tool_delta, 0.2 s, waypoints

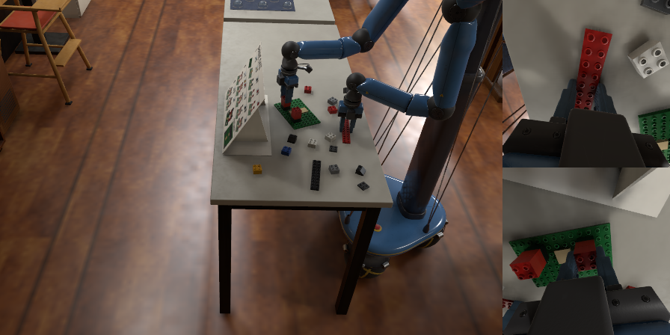R 191 1140 1698, 0 100 0, -41 0 91, 30. L 438 1188 1555, 0 100 0, -99 0 11, 31. Base. Camera 1203, 2 67 74, 100 -4 0

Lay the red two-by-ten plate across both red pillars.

R500500499500500500516 L500499500500500500469 B500500500
